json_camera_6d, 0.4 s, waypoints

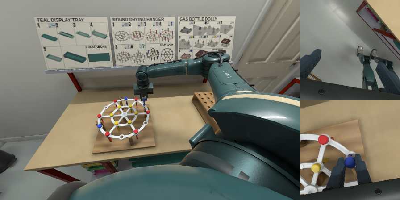R -40 -7 658, -2 59 80, 99 -8 8, 20. L -545 205 147, 0 75 67, 79 -40 45, 110. Base. Head -37 42. Camera 1413, 0 -75 -67
{"right": {"position": [-0.040, -0.007, 0.658], "rotation": [-0.112, -0.801, 0.588, 0.993, -0.077, 0.085], "gripper": 0.020}, "left": {"position": [-0.545, 0.205, 0.147], "rotation": [-0.609, -0.528, 0.592, 0.793, -0.405, 0.454], "gripper": 0.110}, "base": [0.000, 0.000, 0.000], "head": [-0.653, 0.728]}

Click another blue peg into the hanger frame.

{"right": {"position": [-0.041, 0.020, 0.686], "rotation": [-0.112, -0.802, 0.587, 0.993, -0.076, 0.087], "gripper": 0.000}, "left": {"position": [-0.545, 0.205, 0.147], "rotation": [-0.609, -0.528, 0.592, 0.794, -0.405, 0.455], "gripper": 0.110}, "base": [0.000, 0.000, 0.000], "head": [-0.652, 0.728]}
